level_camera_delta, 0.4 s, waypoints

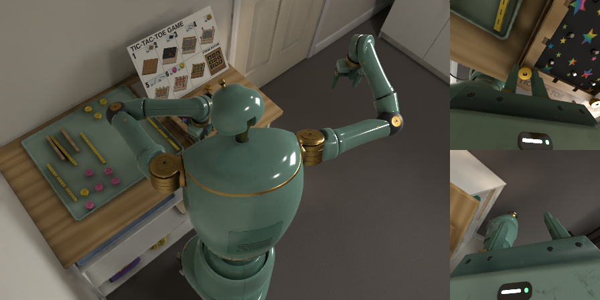R 538 1183 1056, 0 100 0, 100 0 6, 75. L -28 1328 872, 0 100 0, 55 0 84, 25. Base. Camera 1386, 5 85 53, 100 -5 0

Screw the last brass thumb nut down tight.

R500500500 L501499500500504500517 B500500500
